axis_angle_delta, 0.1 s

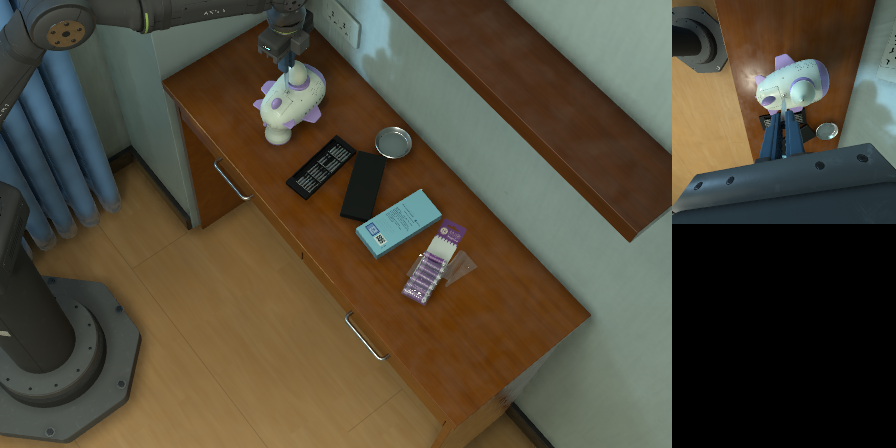R 368 -599 224, 0 0 -100, 85 -53 0, 7. Camera -712 -754 1701, 45 1 -89, 11 -99 4

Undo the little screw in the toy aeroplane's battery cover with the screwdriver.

position: 0.0 0.0 -0.1; rotation: -0.01 0.00 1.00 1.9; gripper: 0.0
